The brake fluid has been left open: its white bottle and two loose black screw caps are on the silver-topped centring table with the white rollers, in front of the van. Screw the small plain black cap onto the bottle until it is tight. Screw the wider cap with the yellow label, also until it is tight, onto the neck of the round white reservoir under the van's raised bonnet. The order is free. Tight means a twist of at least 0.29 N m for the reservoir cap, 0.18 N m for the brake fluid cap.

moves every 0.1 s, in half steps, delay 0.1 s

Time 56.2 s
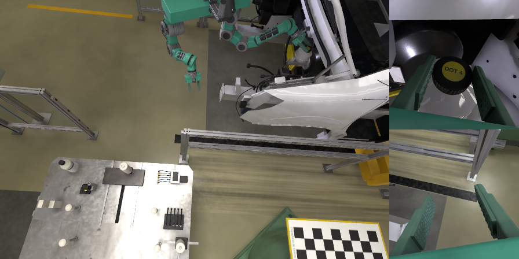C567 R523817460519587454408500462062e480813562 L739766533579538451447500415062e629811587

L500498500
hold
hold
L500500500500492500500
L501500502500480500500
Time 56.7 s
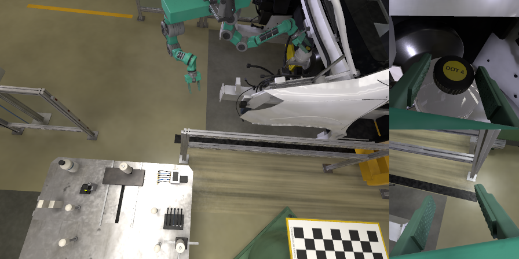C567 R523817460519587454408500462062e480813562 L739766533579538452448500414070e629811586

L502500503500462500500
L503500508500444500500
L503500508500432500500
L501500509500428500500
L500500510500426500500
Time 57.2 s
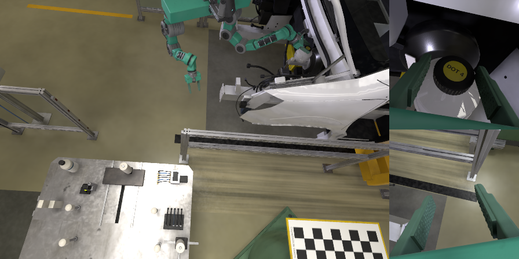C567 R523817460519587454408500462062e479813562 L739766534592538491490500401070e627810577

L498500511502426499500
L497498509502426499500
L497498509502426499500
L497498509500426500500
L494500509500428500500
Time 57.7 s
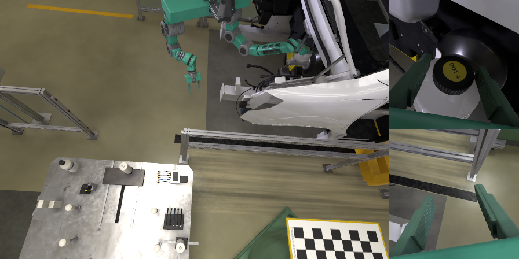C567 R523817460519587454408500462062e479813562 L739766537581538546549500413070e633798561

L493500507500430500500
L493500507500430500500
L493498505500436500500
L493496505500448500500
L493498505500464500500
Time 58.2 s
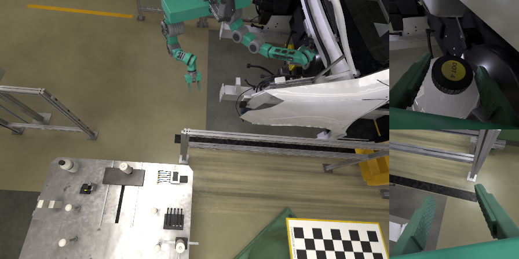C567 R523817459519587454408500462062e479813562 L737766538546537581587500451070e644774549

hold
L498500501500494500500
hold
hold
hold
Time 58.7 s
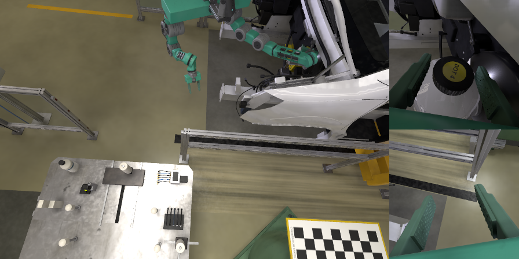C567 R523817460519587454408500462062e479813562 L737766538539537584591500458070e647768548

hold
hold
L499502498
hold
L499500498
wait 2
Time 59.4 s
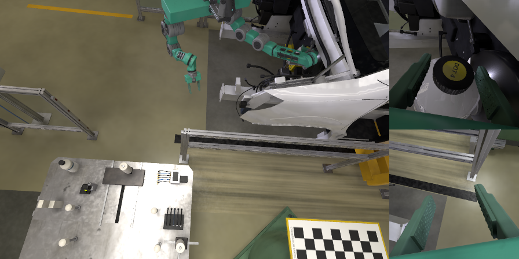C567 R523817460519587454408500462062e480813562 L737766538539537584591500458070e646768548

L500500500500500500475
hold
hold
hold
hold
hold
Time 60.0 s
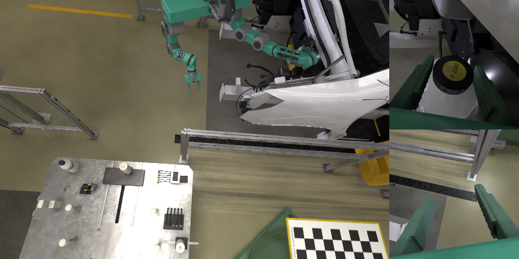C567 R523817460519587454408500462062e480813562 L737766538539537584591500458058e646768548

hold
hold
hold
L501502497500510500500
L502502496500524500500
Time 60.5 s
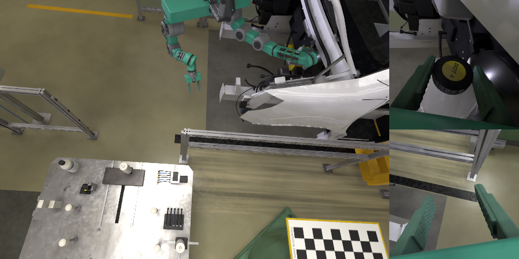C567 R523817460519587454408500462062e480813562 L737766538540537584590500456057e646770548

L504504495500542500500
L505504494500556500500
L505504494498566501500
L506504491498570501500
L506504491500570500500
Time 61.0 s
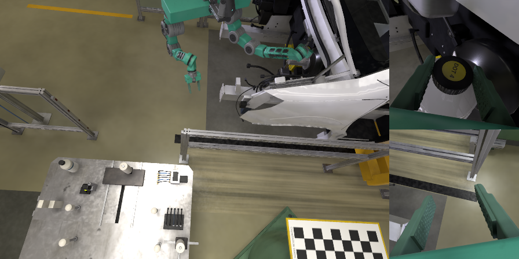C567 R523817460519587454408500462062e480813561 L738766537573537557561500421057e635792557

L503504491500572500500
L503504491500572500500
L502504489500572500500
L500504490500570500500
L499504488500572500500
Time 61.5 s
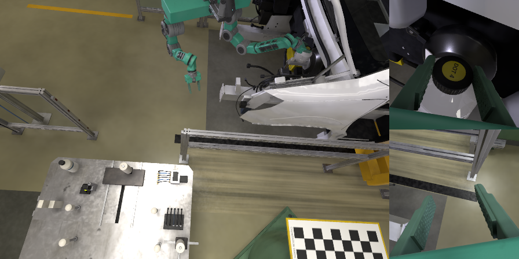C567 R523817460519587454408500462062e480813561 L739766535593537505506500400057e626807574

L498504489500572500500
L498504489500570500500
L496504491500562500500
L495504493500550500500
L497502495500532500500
